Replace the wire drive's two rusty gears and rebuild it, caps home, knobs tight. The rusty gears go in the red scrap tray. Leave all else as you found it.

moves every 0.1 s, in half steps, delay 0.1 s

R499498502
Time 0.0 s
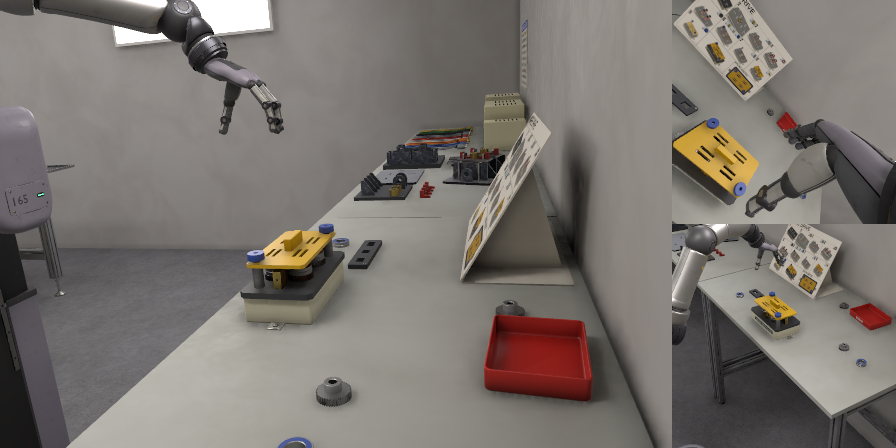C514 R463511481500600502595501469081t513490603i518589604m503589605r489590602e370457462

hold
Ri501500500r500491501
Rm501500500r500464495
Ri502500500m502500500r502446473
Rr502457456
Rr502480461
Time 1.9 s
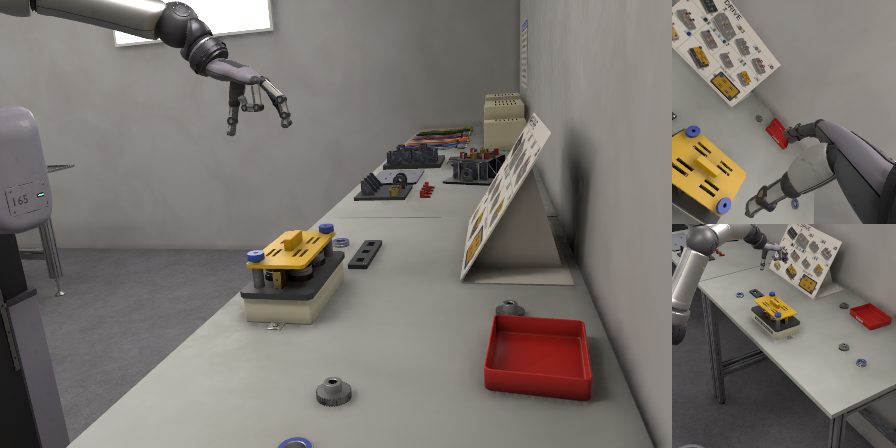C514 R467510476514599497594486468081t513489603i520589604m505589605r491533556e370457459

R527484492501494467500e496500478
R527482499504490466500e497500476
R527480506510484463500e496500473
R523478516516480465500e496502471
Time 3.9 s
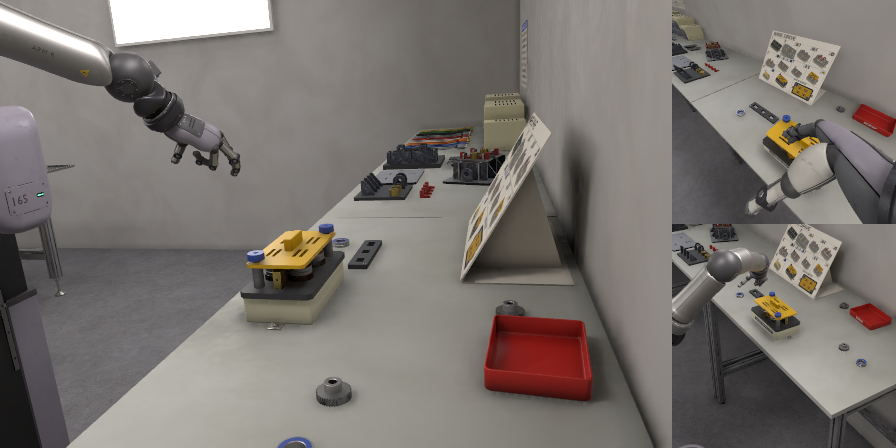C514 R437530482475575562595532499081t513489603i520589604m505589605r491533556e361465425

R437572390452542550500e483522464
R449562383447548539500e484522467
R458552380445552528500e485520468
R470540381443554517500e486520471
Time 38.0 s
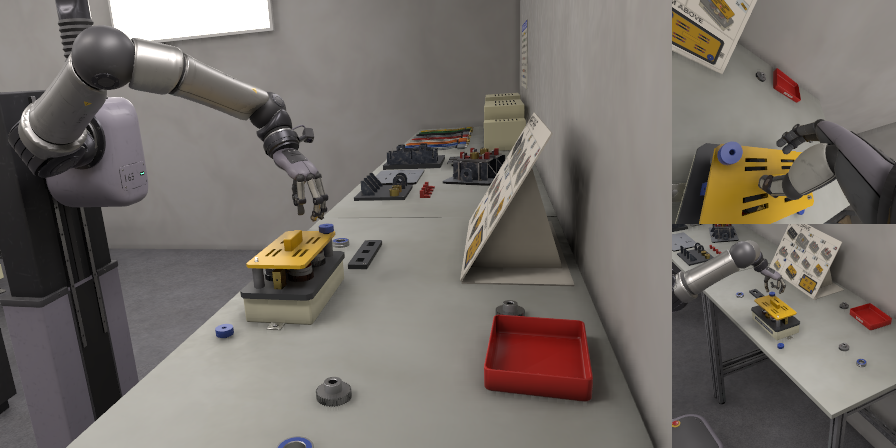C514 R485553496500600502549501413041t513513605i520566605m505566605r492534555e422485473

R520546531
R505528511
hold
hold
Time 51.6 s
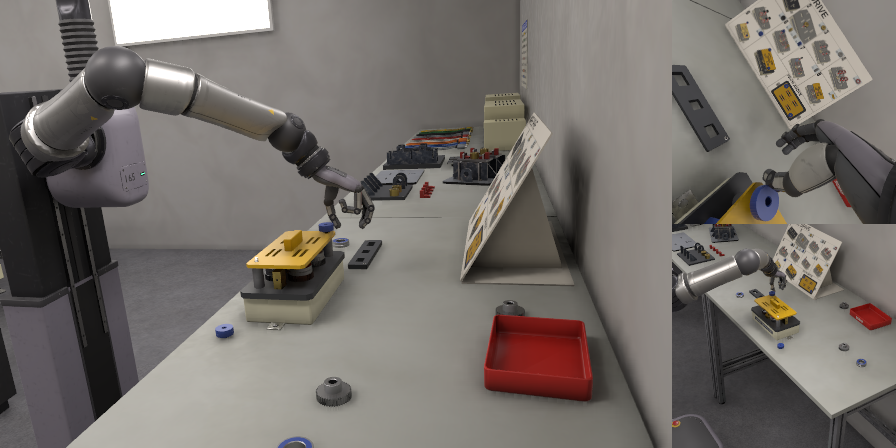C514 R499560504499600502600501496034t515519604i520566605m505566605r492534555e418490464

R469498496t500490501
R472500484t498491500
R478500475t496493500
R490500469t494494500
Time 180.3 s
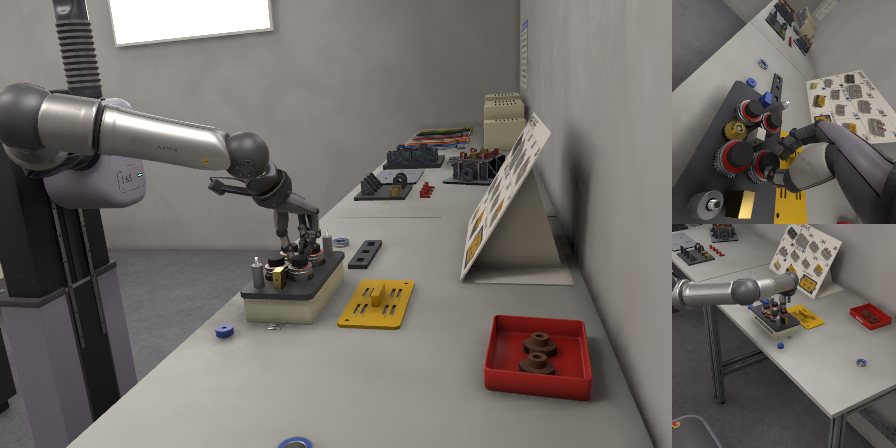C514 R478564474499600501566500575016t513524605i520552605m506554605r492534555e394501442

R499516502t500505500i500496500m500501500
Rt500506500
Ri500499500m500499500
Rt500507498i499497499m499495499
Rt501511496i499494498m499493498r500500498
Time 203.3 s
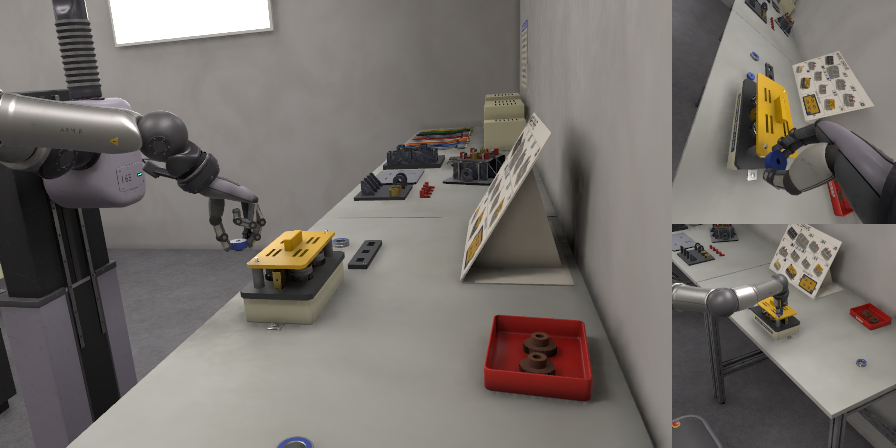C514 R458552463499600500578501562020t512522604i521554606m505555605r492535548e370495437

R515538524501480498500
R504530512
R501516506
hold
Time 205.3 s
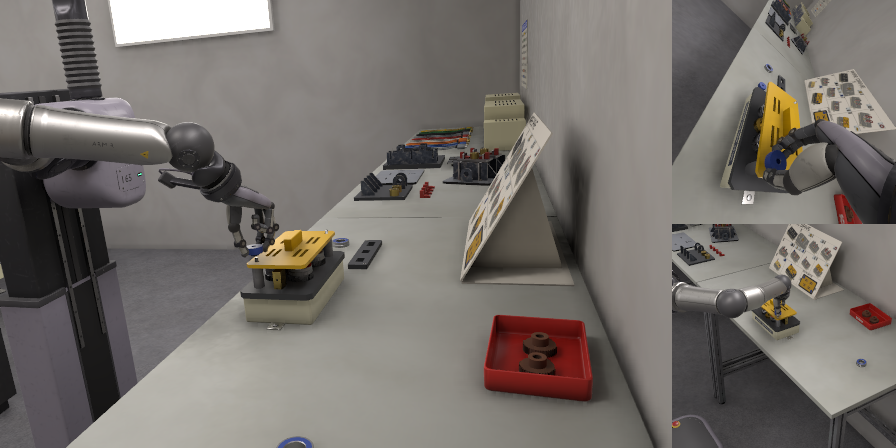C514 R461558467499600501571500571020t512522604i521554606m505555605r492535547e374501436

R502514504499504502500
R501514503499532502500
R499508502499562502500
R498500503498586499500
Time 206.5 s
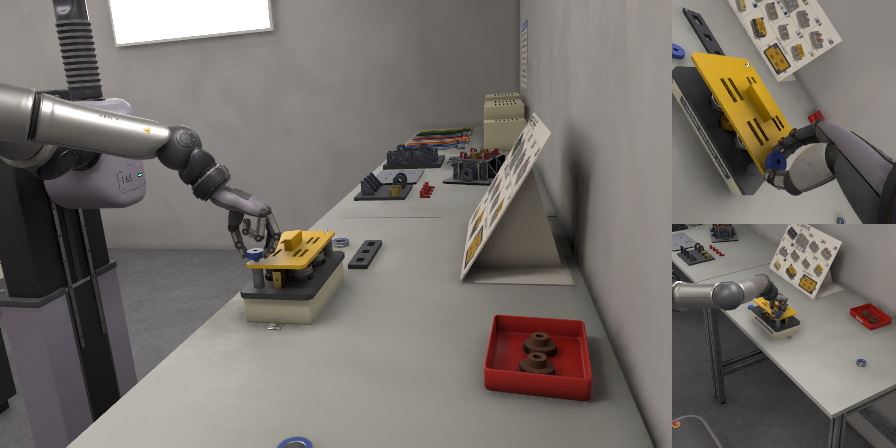C514 R461560467500600501600500496020t512522604i520554606m505555605r492536546e372494438

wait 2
R499498502t502513497i499491498m500494498
Rt501504499i500497499m500498499
R498500503t500499500i500501500m500501500
Rt500498500i499502500m500502500
Rt500497500i499503500m500504500
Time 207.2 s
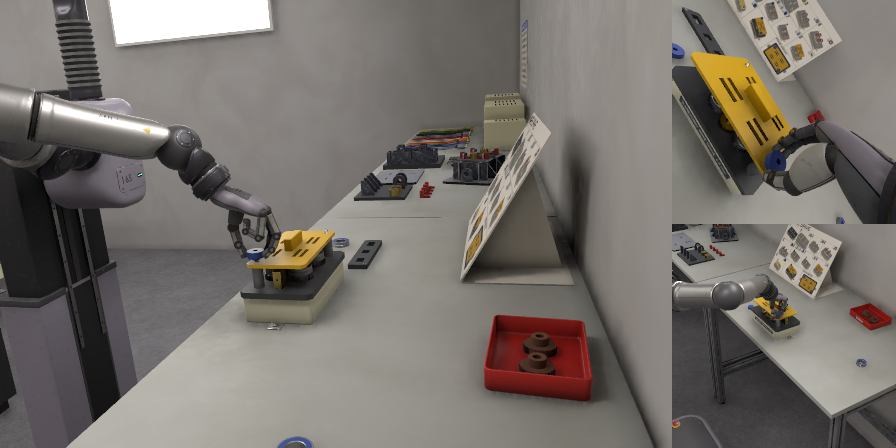C514 R461560467500600501600500496024t512520605i520555606m505557605r492536546e372494438

R502500504t500496500i499505500m500504500
R518500502t500492500i500513499m500510500r500499504
R532500502t501494500i500510499m500507500
R534500511i500505499r500499504
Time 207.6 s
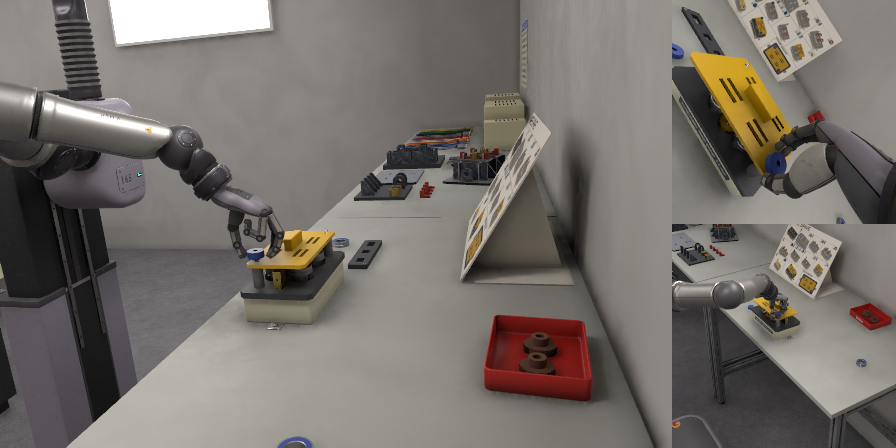C514 R463560467500600501600500496041t512513605i520566606m505566605r492535549e375493439

R529498517r500499505
R525498520t501505500
R528498516t501508500r500499504
R530500506t501511500
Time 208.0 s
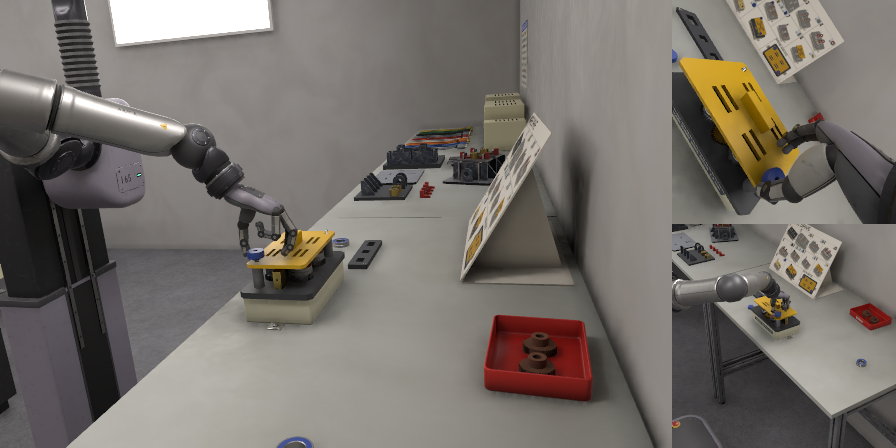C514 R467560469499600501600501496050t513505605i520567605m505567605r492534554e379491440

R531500494t500512499
R524500482t498512499
R515500474t496509499
R504500469500500500500
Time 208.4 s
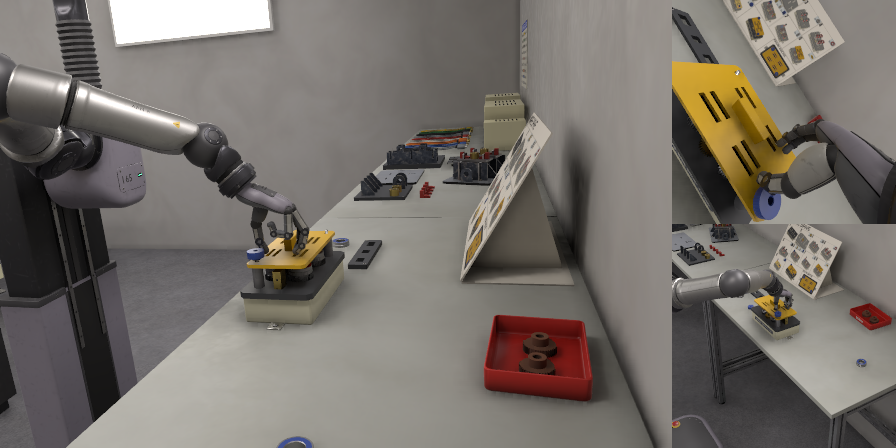C514 R471560469500600501600500495038t516516604i520567605m505567605r492534555e383490442

R493500471t495501500
R484500477t496497500
R476500486t497494501
R472500498t499493501
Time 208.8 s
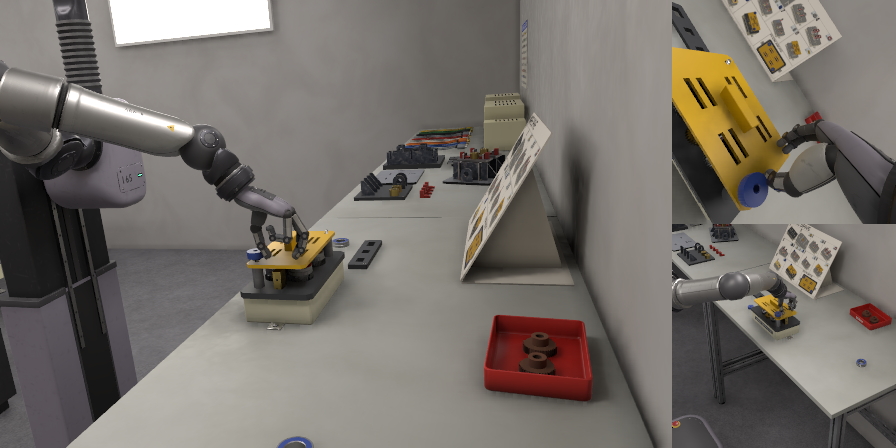C514 R470560463500600501600500495033t510521603i520567605m505567605r492534555e380491440

R470500509t500491501
R474500521t503490501
R480498530t505489501
R492498533t506491501
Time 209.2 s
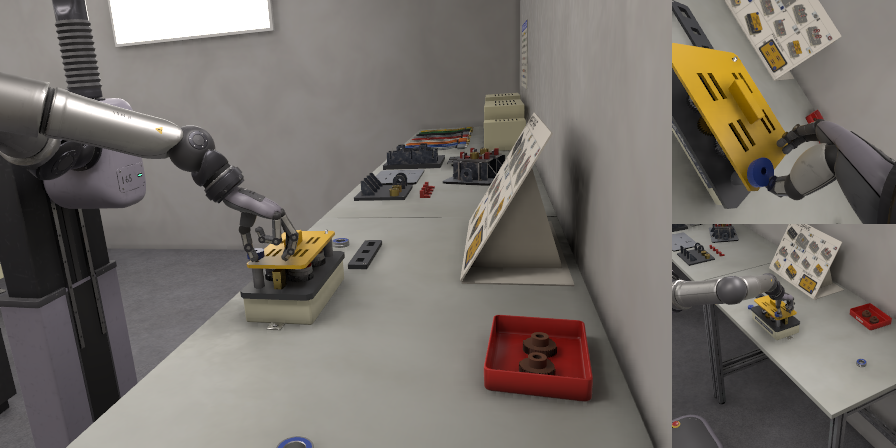C514 R466560464499600501600501495041t506513604i520567605m505567605r492534555e377492439

R504498534t509495501
R517498528t510499501
R525496520t509504501
R530496509t506508500
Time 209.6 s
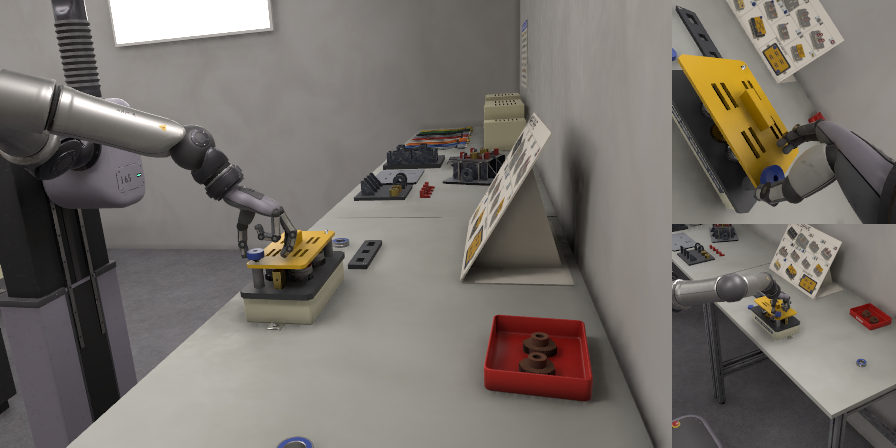C514 R467560469499600501600501496052t514502605i520567605m505567605r492534555e380490441

R531496497t503511500
R525498488t499511500
R519498479t496511500e504508498
R508500474t495509500
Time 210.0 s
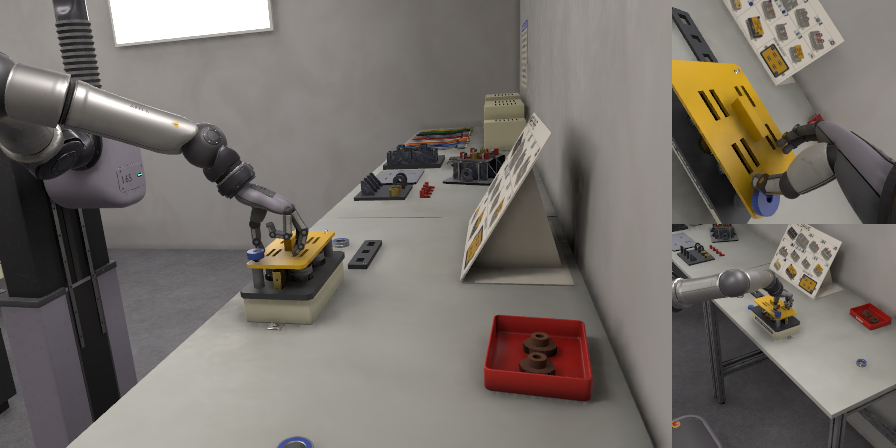C514 R471560468500600501600500495041t521513605i520567605m505567605r492534555e383489442

R496502471t493505499
R482500476t492500499
R475498483t493496500
R471500497t494493501
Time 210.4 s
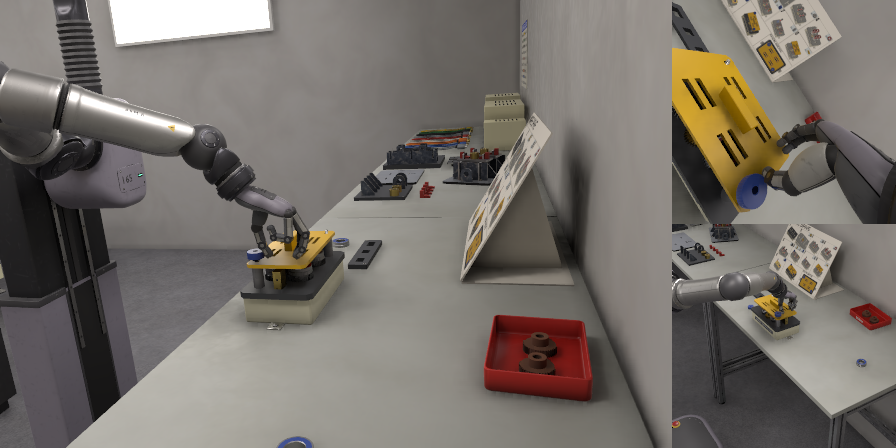C514 R470560463500600501600500495033t512522603i520567605m505567605r492534555e380492440

R472500510t497491501
R479500513t500490501
Rt503489501
Rt505491501
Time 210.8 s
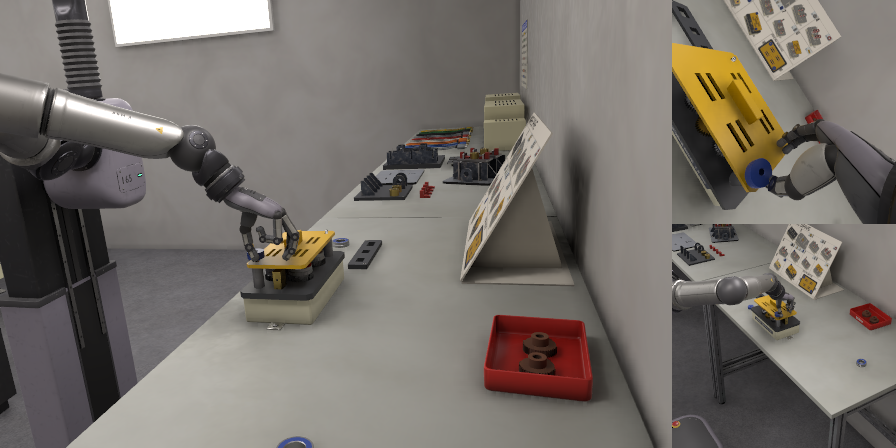C514 R467560464500600501600500496040t507514604i520567605m505567605r492534555e377492439

Rt506493501
Rt507496500
Rt507499500
Rt507501500
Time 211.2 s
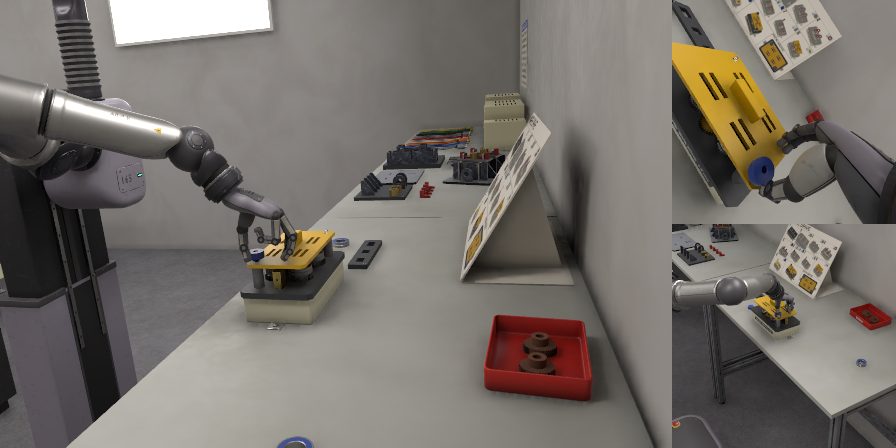C514 R466560464499600501600501496047t509508604i520567605m505567605r492534555e377493439

Rt507503500
Rt508504500
R499496512t508505500
R495496521t509506501
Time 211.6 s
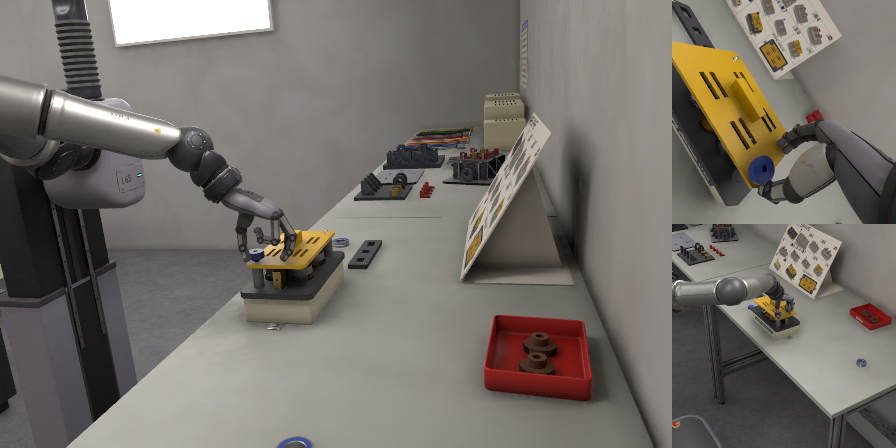C514 R466560463499600501600501496046t510508604i520567605m505567605r492534555e377493439

R497498529t509506501
R504498537t509508500
R515498534t509510500
R525498524t506512500
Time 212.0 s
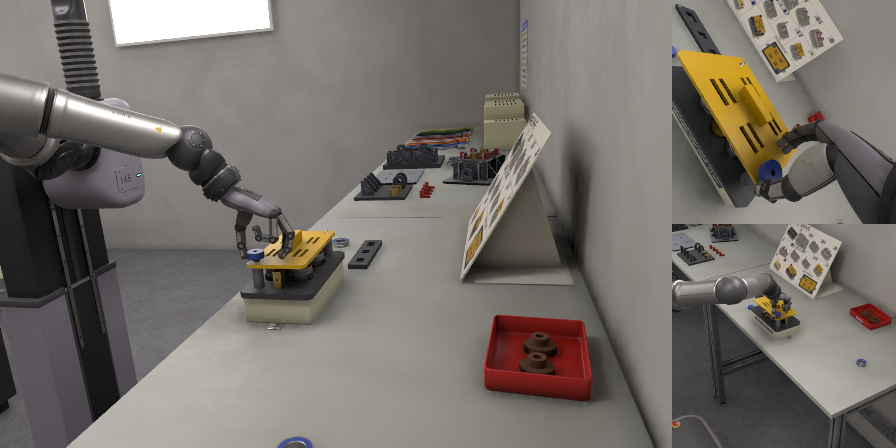C514 R466560468499600501600501496047t517507605i520567605m505567605r492534555e379491440

R531500511t503512499
R530500499t499508499
R524498490t495501500
R518498483t494496500
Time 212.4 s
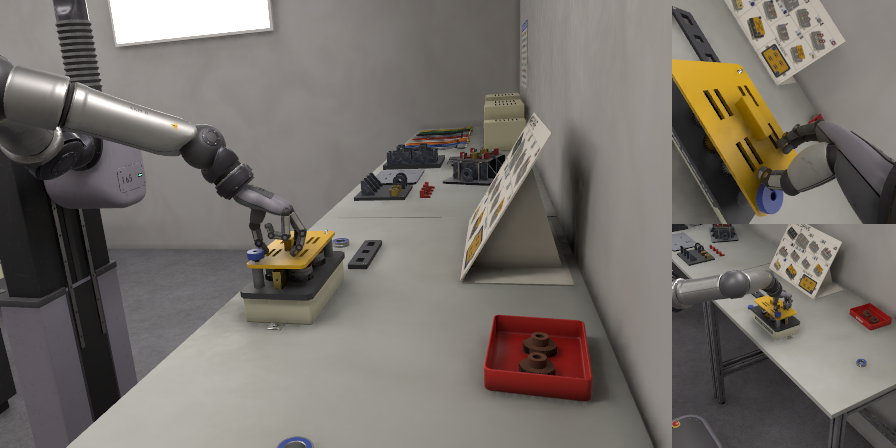C514 R471560469499600501600501495036t518518604i520567605m505567605r492534555e383490442

R509498480t494494500
R500500476t494494500
R488500475t494494500
R477500480t494493500
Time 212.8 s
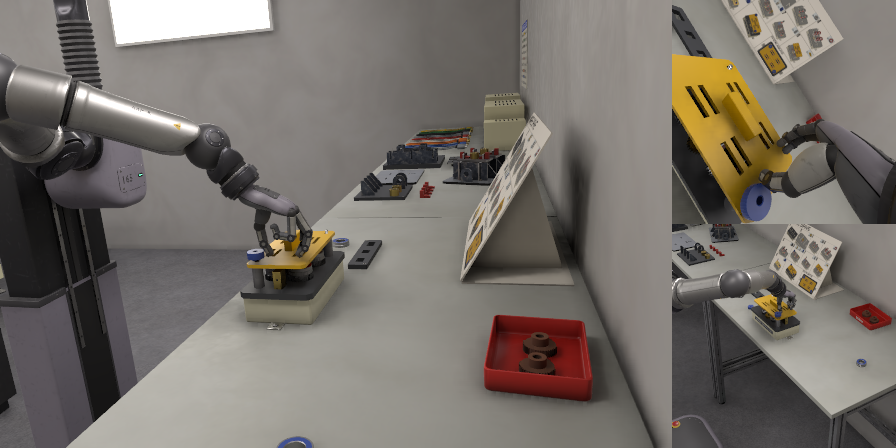C514 R472560465500600501600500495036t515518604i520567605m505567605r492534555e383490441

R468500490t494491501
R464500503t496489501
R467500516t500488501
R475500526t504489501
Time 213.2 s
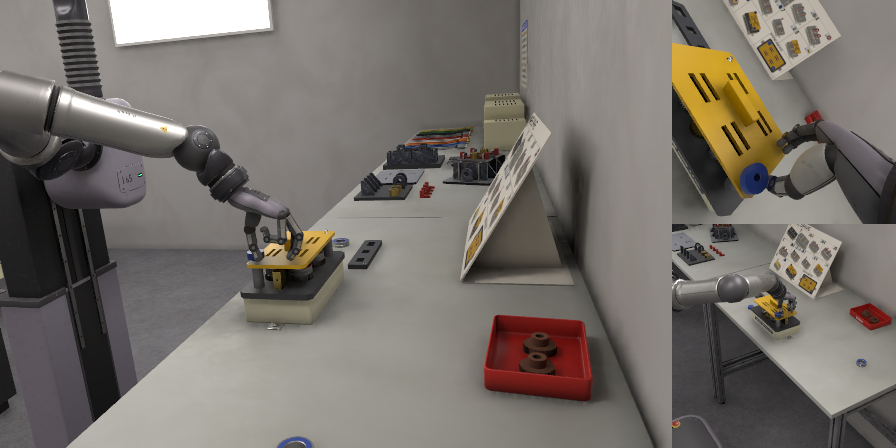C514 R468560463500600501600500495039t506515604i520567605m505567605r492534555e379491440

R486500532t506492500
R498498535t508496500
R510498531t509500500
R520498523t508505501
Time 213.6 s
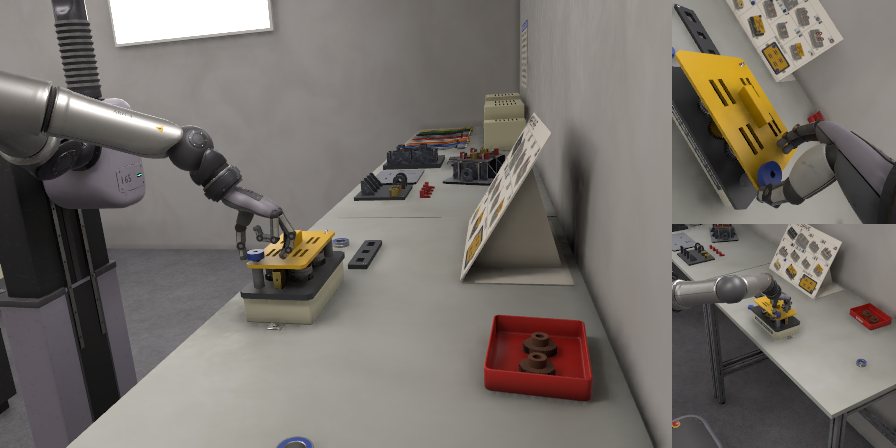C514 R466560468500600501600501496052t511502604i520567605m505567605r492534555e379491440

R527500513t505508501
R528500502t502510500
R526500491t500509500e518504502
R521500480t497508500
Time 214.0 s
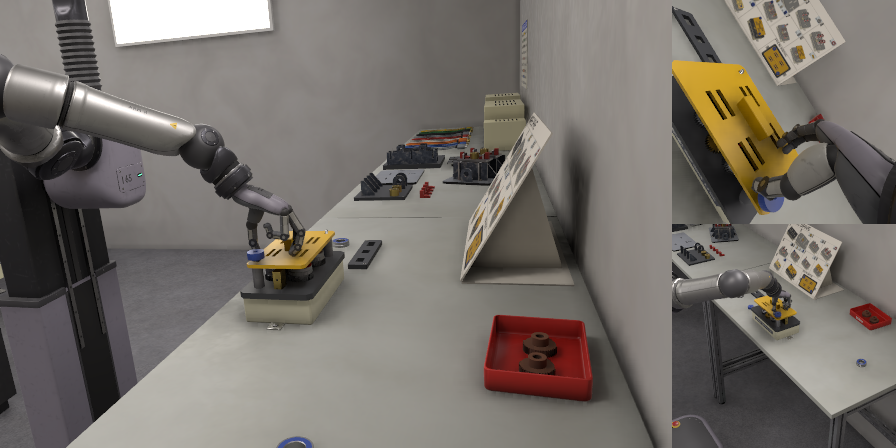C514 R470560469499600501600501495045t518509605i520567605m505567605r492534555e383489442

R512500475t496507500
R500500471t494504500
R487500472t493501500
R478500478t493497500
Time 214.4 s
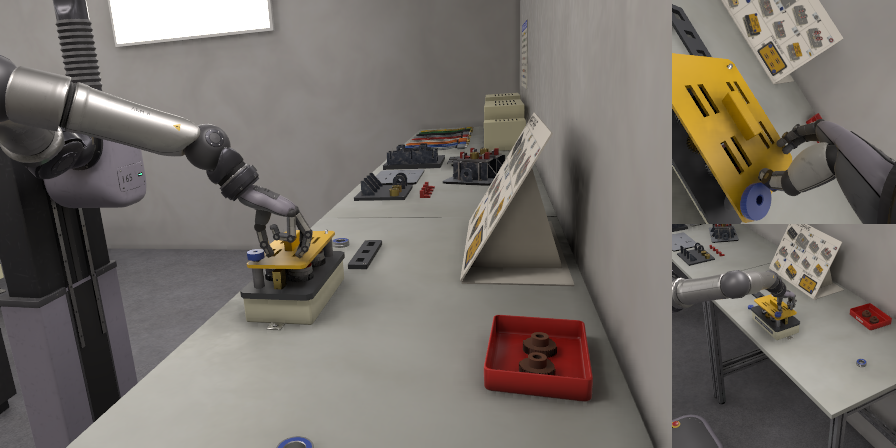C514 R472560465500600501600500495035t515519604i520567605m505567605r492534555e382491441

R471500490t495495500
R469500503t497492500
R472500517t500491500
R476500525t502489501
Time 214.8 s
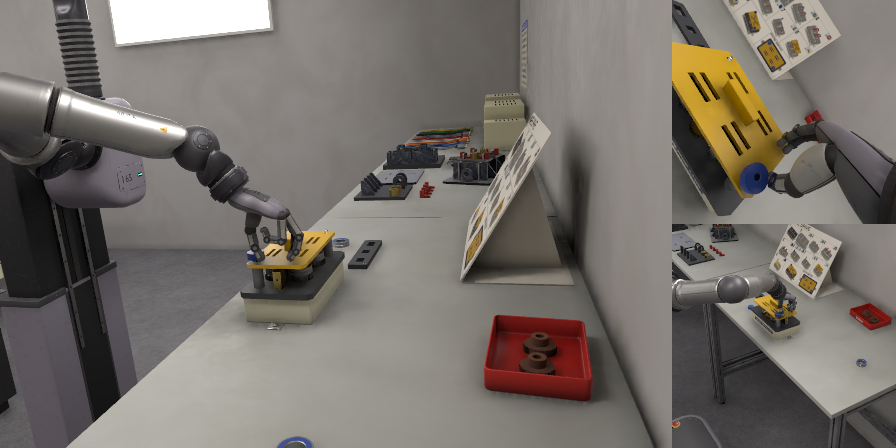C514 R468560463500600501600500495036t507518603i520567605m505567605r492534555e378492439

R474500528t505490501
R464500524t507492501
R466500518t510496501
R476498510t508501500
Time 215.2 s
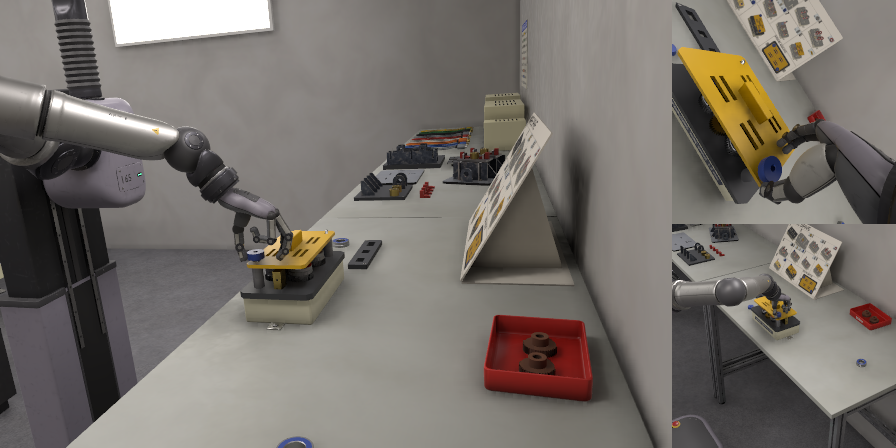C514 R463560467500600501600500496047t512507604i520567605m505567605r492534555e374493438

Rt502504500
Rt499505500
hold
hold
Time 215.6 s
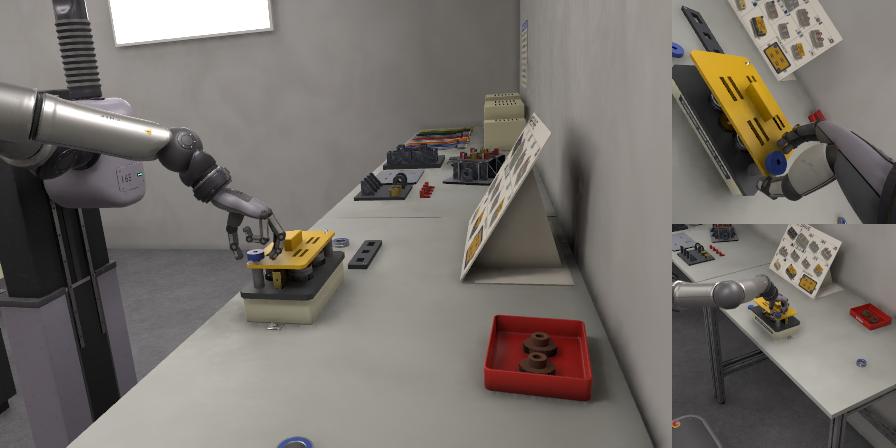C514 R462560467500600501600500495043t514511604i520567605m505567605r492534555e373494438

R516500501
R529500500
R533500508
R527498518
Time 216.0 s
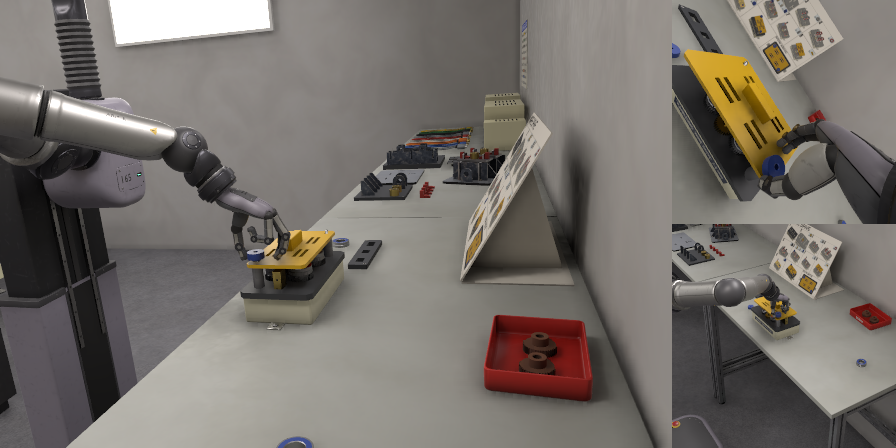C514 R465561467499600501600501495046t513508605i520567605m505567605r492534555e377492439

R525498520t500505500
R528500516t501509500
R532500507t501511500
R532500495t500513499
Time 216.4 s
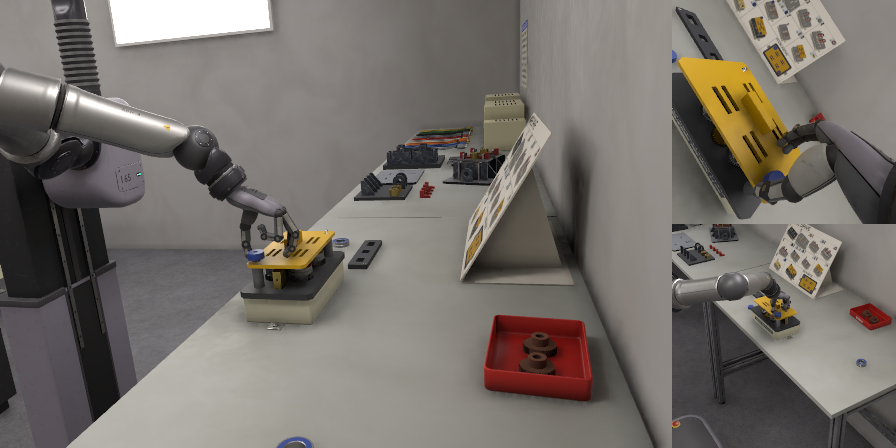C514 R468561470499600501600501495050t515505605i520567605m505567605r492534555e382490441

R527498485t498515499
R517498475t496512499
R503498471t494507499
R492500473t495501500
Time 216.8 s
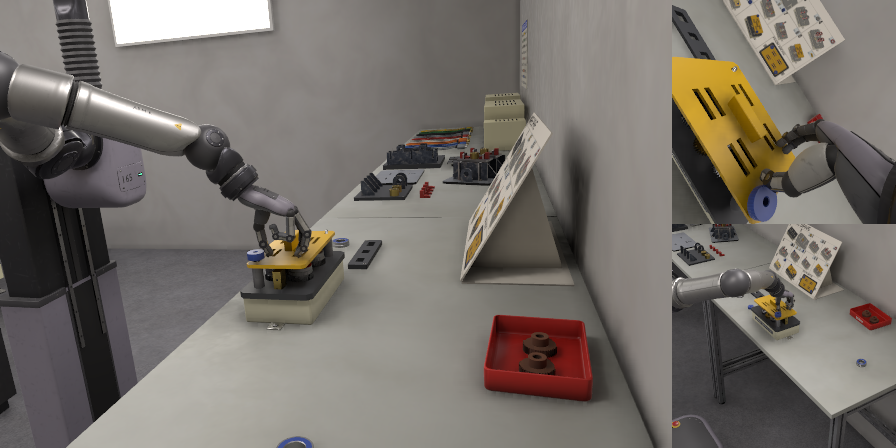C514 R472561466499600501600501495033t514521603i520567605m505567605r492534555e383490442

R483498479t496498500
R477498487t498495501
R472500498t499493501
R472500510t501491501
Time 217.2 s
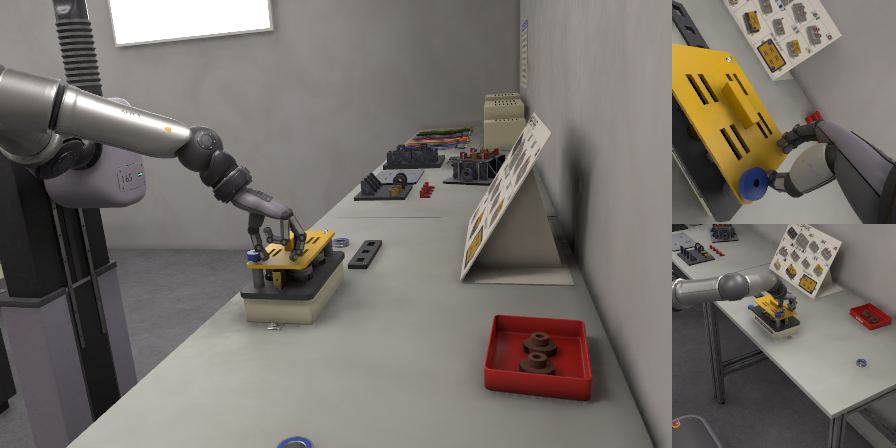C514 R469560463500600501600500495032t509522603i520567605m505567605r492534555e379491440

R474500521t503489501
R480498530t505487502
R493498536t507489501e504502501
R503498538t510493501
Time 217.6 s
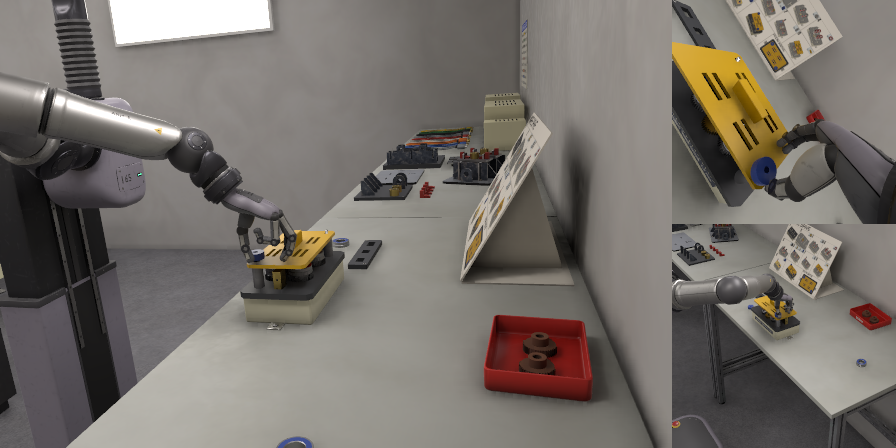C514 R465561466499600501600501496046t505509604i520567605m505567605r492534555e377492439

R516500533t512499501
R524500521t510504501
R530500506t506507500
R529498496t502507500
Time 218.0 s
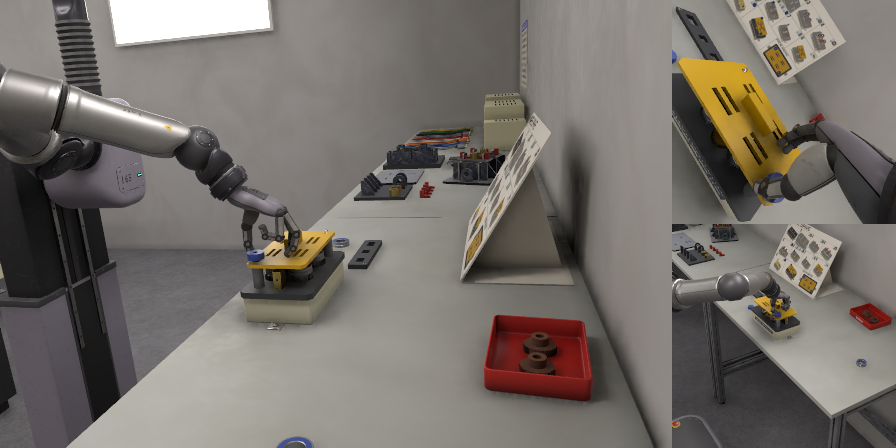C514 R468561470499600501600501496048t517506605i520567605m505567605r492534555e381491441

R523498484t499506500
R515498478t496504500
R503498473t494503500
R493500471t492501500
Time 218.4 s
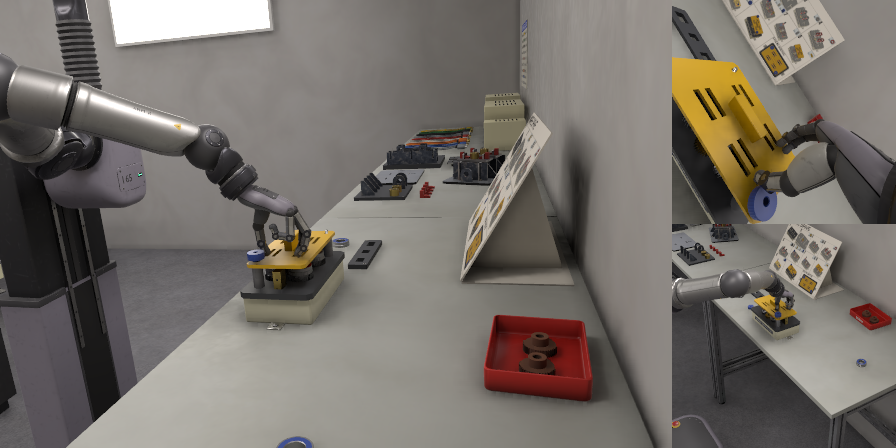C514 R472560468500600501600500495040t520514605i520567605m505567605r492534555e384490442

R482500473t491499500
R475502480t490495500
R468502493t491491500
R468502508t494489500
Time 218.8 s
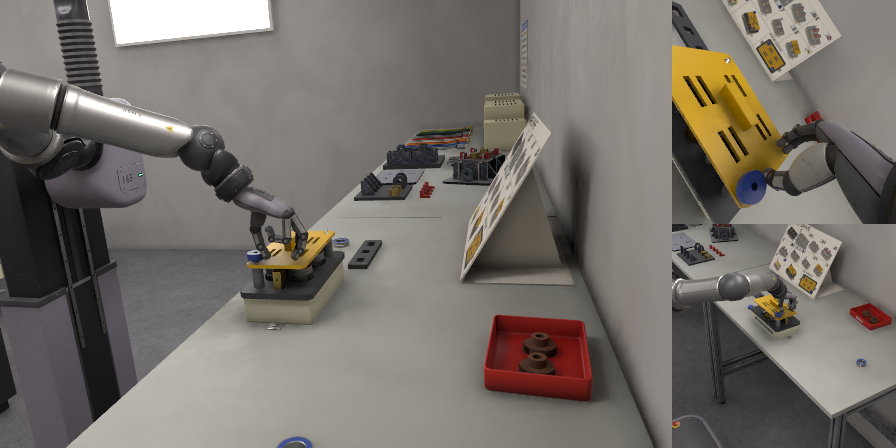C514 R470560463500600501600500495033t512521604i520567605m505567605r492534555e381491440

R473500523t498487500
R477500530t502489501
R469498528t505491501
R462498520t509495501
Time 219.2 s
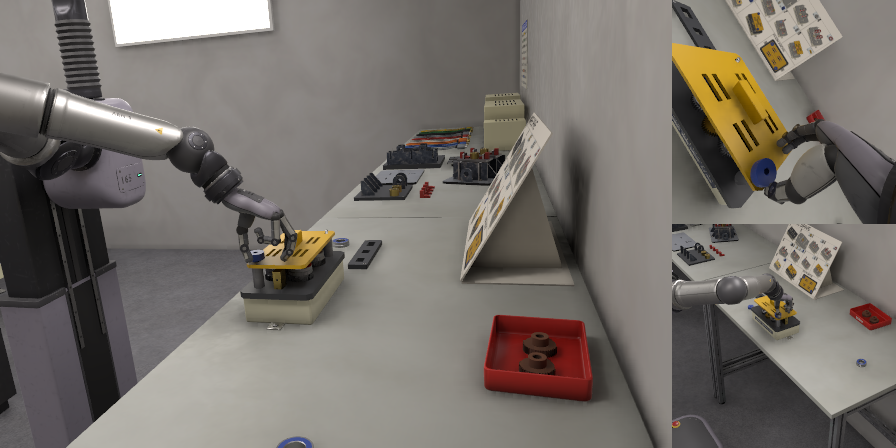C514 R466561465500600501600501495045t503509603i520567605m505567605r492534555e377492439

R468498512t509499501
R481498504t504504500
Rt501506500
hold
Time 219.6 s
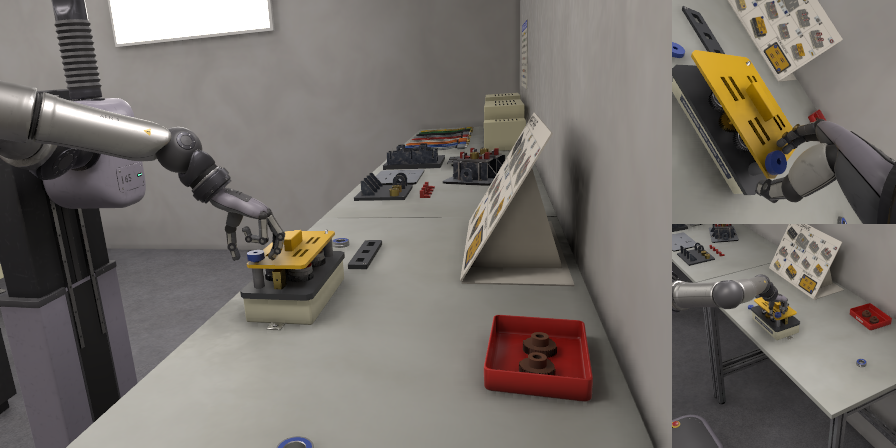C514 R461560467500600501600500495045t513509604i520567605m505567605r492534555e373494438

hold
hold
R518500505
R535500509
